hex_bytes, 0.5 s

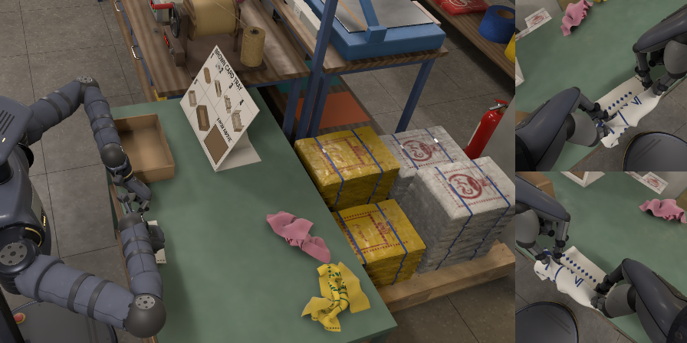R -208 1352 961, -38 92 9, 80 28 53, 0, tips 17 35 125, 21 51 126, 8 50 125, -10 42 56, -22 41 51. L -250 1351 1076, -21 92 -32, -95 -27 -15, 1, tips 14 -36 124, 26 -50 126, 6 -54 126, -10 -43 56, -22 -42 51. Base. Camera 2270, 8 72 69, 99 -11 0

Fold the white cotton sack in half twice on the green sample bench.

82A6AA8958E283283FFFF8008008008008008008008008008008008008008008008209558897158447C9FFF800800800800800800800800800800800800800800800800800800
